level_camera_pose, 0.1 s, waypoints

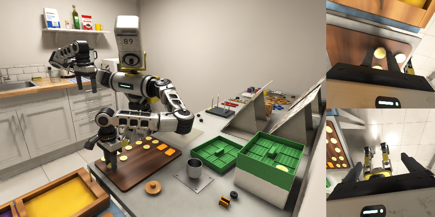R -400 224 896, 0 100 0, -83 0 55, 110. L -211 461 587, 0 100 0, -72 0 69, 36. Base. Camera 486, 0 35 94, 100 0 0
R400556474500600500417500555110 L447615397500600500428500569036 B500500500

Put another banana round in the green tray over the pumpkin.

L447615397500600500428500569027
